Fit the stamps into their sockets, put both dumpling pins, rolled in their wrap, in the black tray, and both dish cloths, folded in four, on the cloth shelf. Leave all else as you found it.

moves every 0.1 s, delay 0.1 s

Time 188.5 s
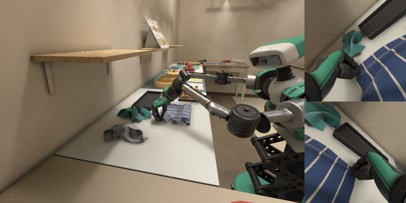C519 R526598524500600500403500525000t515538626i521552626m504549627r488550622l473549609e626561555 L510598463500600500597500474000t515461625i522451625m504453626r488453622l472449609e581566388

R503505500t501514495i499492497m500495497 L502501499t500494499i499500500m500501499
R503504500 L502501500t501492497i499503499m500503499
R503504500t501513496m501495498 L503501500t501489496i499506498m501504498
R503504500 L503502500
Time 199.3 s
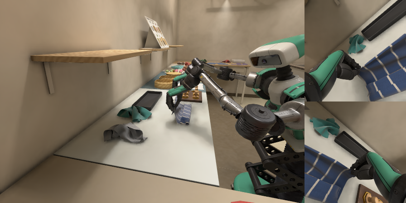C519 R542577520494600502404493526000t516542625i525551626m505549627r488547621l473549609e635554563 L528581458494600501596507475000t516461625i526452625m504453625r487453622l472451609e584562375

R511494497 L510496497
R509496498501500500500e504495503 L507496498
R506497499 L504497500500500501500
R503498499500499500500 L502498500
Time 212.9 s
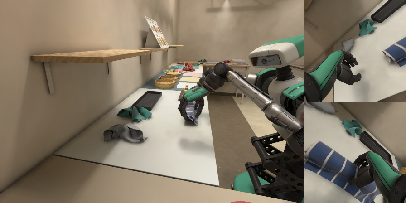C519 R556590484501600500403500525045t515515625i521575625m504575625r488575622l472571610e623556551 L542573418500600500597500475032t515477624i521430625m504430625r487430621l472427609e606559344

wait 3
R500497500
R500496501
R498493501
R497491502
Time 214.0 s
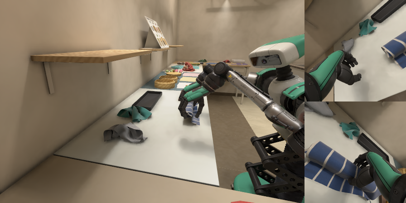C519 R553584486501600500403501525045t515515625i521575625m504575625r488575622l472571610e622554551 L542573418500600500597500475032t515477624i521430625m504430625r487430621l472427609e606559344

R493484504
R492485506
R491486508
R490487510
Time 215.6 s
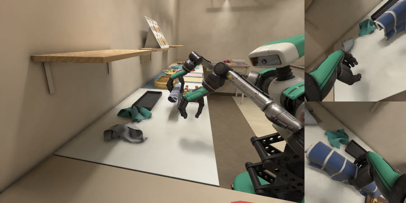C519 R535569499501600500403501525045t515515625i521575625m504575625r488575622l472571610e621547547 L542573418500600500597500475032t515477624i521430625m504430625r487430621l472427609e606560344

R500499500
hold
hold
hold
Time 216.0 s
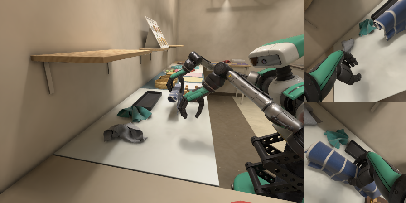C519 R535569499501600500403501525045t515515625i521575625m504575625r488575622l472571610e621547546 L542573418500600500597500475032t515477624i521430625m504430625r487430621l472427609e606560344

hold
hold
hold
hold
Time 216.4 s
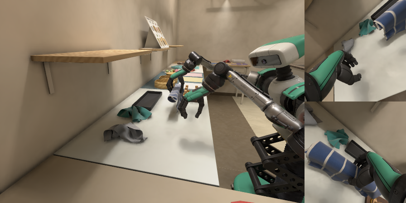C519 R535569499501600500403501525045t515515625i521575625m504575625r488575622l472571610e621547546 L542573418500600500597500475032t515477624i521430625m504430625r487430621l472427609e606560344

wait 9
R499499501
R497498504
R493497508500500501500
R490495512500500502500
R485493516501500502500
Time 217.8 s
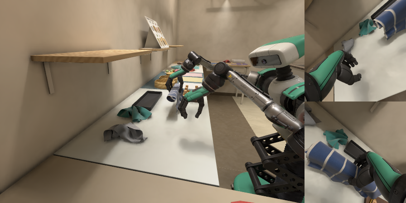C519 R533569501500600500403500525045t515515625i521575625m504575625r488575622l472571610e620547546 L542573418500600500597500475032t515477624i521430625m504430625r487430621l472427609e606560344

R481492519501500502500
R480493522500500502500
R483494524500500502500e500496499
R488495525501500503500e502496503
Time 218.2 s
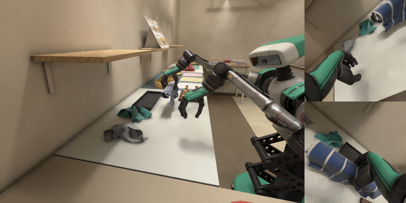C519 R525566509498600501403498525045t515515625i521575625m504575625r488575622l472571610e620547545 L542573418500600500597500475032t515477624i521430625m504430625r487430621l472427609e606560344

R493495527
R500496530
R504498532500500502500
R504499533
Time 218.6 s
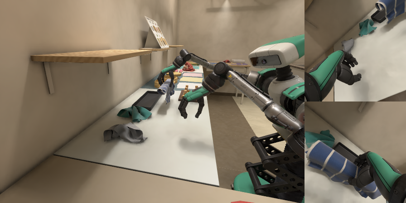C519 R522564521495600501403495525045t515515625i521575625m504575625r488575622l472571610e621546547 L542573418500600500597500475032t515477624i521430625m504430625r487430621l472427609e606560344

R504500532
R504499531501500501500
R504497530
R503496525e508498508
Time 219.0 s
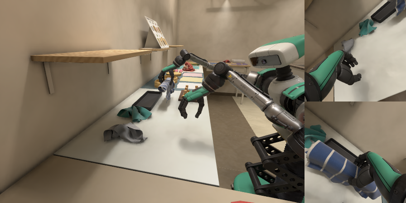C519 R523565535493600502403493525045t515515625i521575625m504575625r488575622l472571610e626548554 L542573418500600500597500475032t515477624i521430625m504430625r487430621l472427609e606560344

R501497519500500501500e507497506
R500498512
R501499507
R501500503
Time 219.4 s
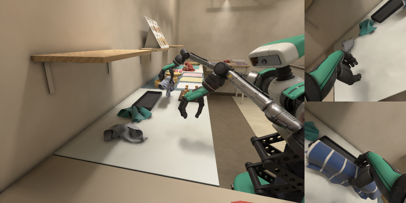C519 R524564544492600502404492525045t515515625i521575625m504575625r488575622l472571610e628548557 L542573418500600500597500475032t515477624i521430625m504430625r487430621l472427609e606559344

hold
hold
hold
hold
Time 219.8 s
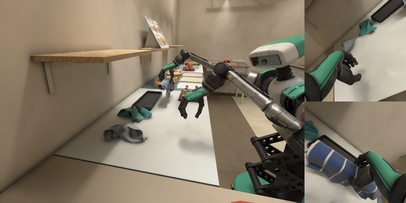C519 R524564545492600502404492525045t515515625i521575625m504575625r488575622l472571610e629548557 L542573418500600500597500475032t515477624i521430625m504430625r487430621l472427609e606560344

hold
R500498500
hold
R501498499
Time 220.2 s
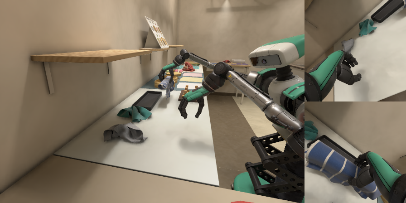C519 R524564545492600502404492525045t515515625i521575625m504575625r488575622l472571610e629548557 L542573418500600500597500475032t515477624i521430625m504430625r487430621l472427609e606560344

hold
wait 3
B501500500
B503501500
B505501500
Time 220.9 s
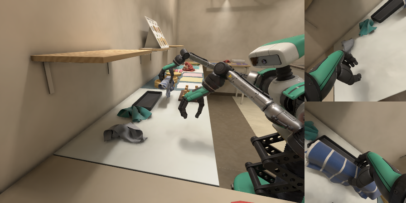C519 R524564545492600502404492525045t515515625i521575625m504575625r488575622l472571610e628548557 L542573418500600500597500475032t515477624i521430625m504430625r487430621l472427609e606560344

B507501500
B508502500
B508503500
B509503500
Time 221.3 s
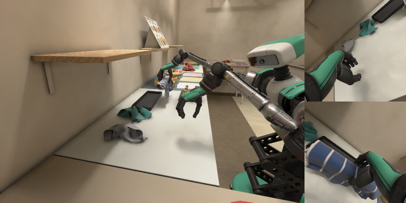C519 R521564545492600502404492525045t515515625i521575625m504575625r488575622l472571610e626548557 L539573418500600500597500475032t515477624i521430625m504430625r487430621l472427609e603560344

B510502500
B510502500
B509502500
B509503500
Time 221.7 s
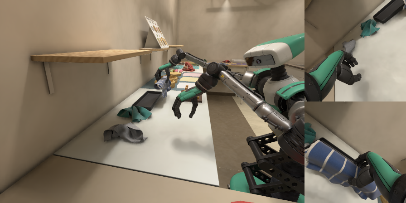C519 R516564545492600502404492525045t515515625i521575625m504575625r488575622l472571610e621548557 L535573418500600500597500475032t515477624i521430625m504430625r487430621l472427609e599560344

B509503500
B508502500
B507501500
B506501500
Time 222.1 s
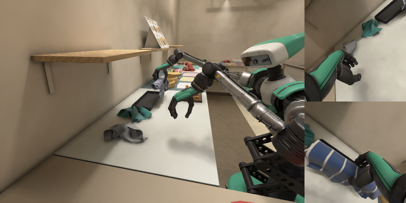C519 R513564545492600502404492525045t515515625i521575625m504575625r488575622l472571610e617548557 L531573418500600500597500475032t515477624i521430625m504430625r487430621l472427609e595560344

B504501500
B503501500
hold
hold
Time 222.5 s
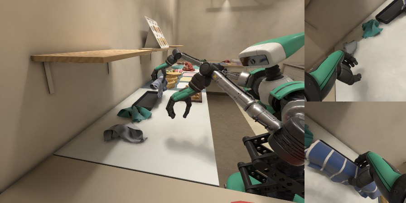C519 R511564545492600502404492525045t515515625i521575625m504575625r488575622l472571610e615548557 L529573418500600500597500475032t515477624i521430625m504430625r487430621l472427609e593560344

B502501500
B504501500
B505501500
B506502500
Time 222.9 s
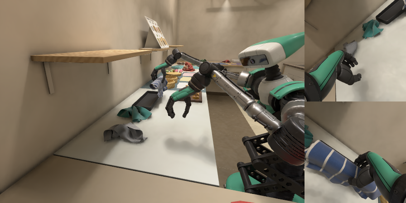C519 R510563545492600502404492525045t515515625i521575625m504575625r488575622l472571610e614548557 L528573418500600500597500474032t515477624i521430625m504430625r487430621l472427609e592559344

B508502500
B509502500
B509502500
B509503500
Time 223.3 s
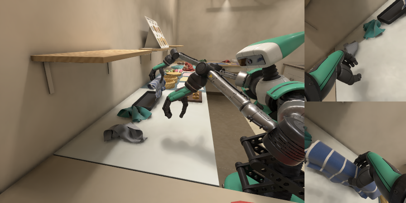C519 R506563545492600502404492525045t515515625i521575625m504575625r488575622l472571610e611548557 L525573418500600500597500475032t515477624i521430625m504430625r487430621l472427609e588560344

B510503500
B510503500
B509502500
B509502500
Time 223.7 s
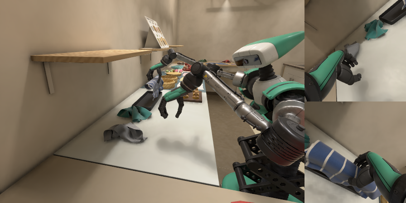C519 R502564545492600502404492525045t515515625i521575625m504575625r488575622l472571610e607548557 L520573418500600500597500475032t515477624i521430625m504430625r487430621l472427609e584559344

B508502500
B507502500
B505501500
B504501500
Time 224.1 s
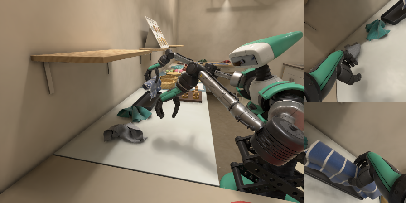C519 R498564545492600502404492525045t515515625i521575625m504575625r488575622l472571610e603548557 L516573418500600500597500475032t515477624i521430625m504430625r487430621l472427609e580560344

hold
hold
B501500500
B503501500
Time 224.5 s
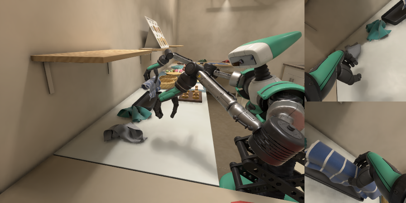C519 R497564545492600502404492525045t515515625i521575625m504575625r488575622l472571610e602548557 L515573418500600500597500475032t515477624i521430625m504430625r487430621l472427609e579560344

B504501500
B505501500
B507502500
B508502500
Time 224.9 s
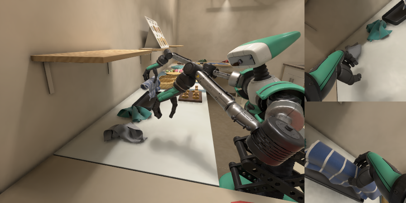C519 R495564545492600502404492525045t515515625i521575625m504575625r488575622l472571610e600548557 L514573418500600500597500475032t515477624i521430625m504430625r487430621l472427609e578560344

B509502500
B509503500
B510503499
B510502500
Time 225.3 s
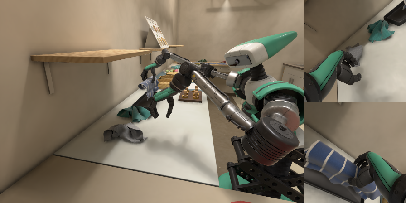C519 R492564545492600502404492525045t515515625i521575625m504575625r488575622l472571610e596548557 L510573418500600500597500475032t515477624i521430625m504430625r487430621l472427609e574560344

B510502500
B509503500
B508503500
B507502500
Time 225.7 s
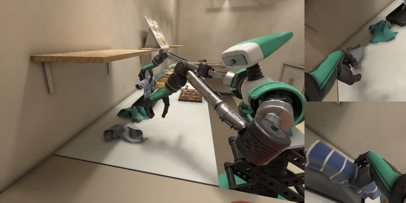C519 R487564545492600502404492525045t515515625i521575625m504575625r488575622l472571610e592548557 L505573418500600500597500474032t515477624i521430625m504430625r487430621l472427609e569560344

B507501500
B506501500
B504501500
hold
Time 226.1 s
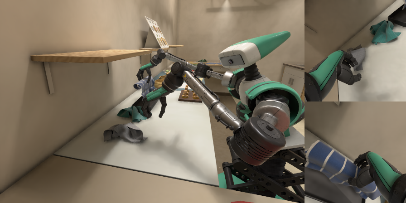C519 R484564545492600502404492525045t515515625i521575625m504575625r488575622l472571610e589548557 L502573418500600500597500474032t515477624i521430625m504430625r487430621l472427609e566560344

hold
B502501500
B505501500
B507502500
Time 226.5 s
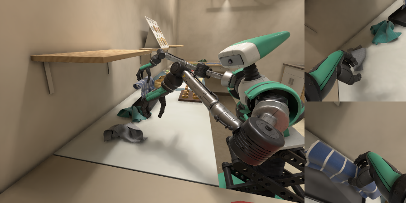C519 R484563545492600502404492525045t515515625i521575625m504575625r488575622l472571610e588548557 L502573418500600500597500474032t515477624i521430625m504430625r487430621l472427609e565560344

B508502500
B508502500
B507502500
B505501500
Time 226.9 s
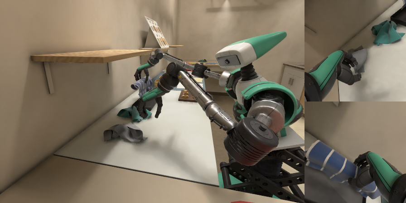C519 R480564545492600502404492525045t515515625i521575625m504575625r488575622l472571610e585548557 L498573418500600500597500474032t515477624i521430625m504430625r487430621l472427609e562560344

hold
hold
hold
hold
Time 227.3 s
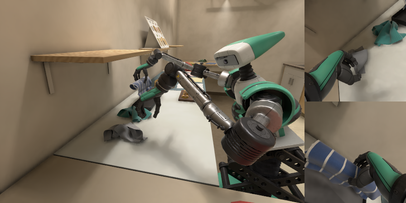C519 R479564545492600502404492525045t515515625i521575625m504575625r488575622l472571610e584548557 L497573418500600500597500474032t515477624i521430625m504430625r487430621l472427609e561560344

hold
hold
hold
hold
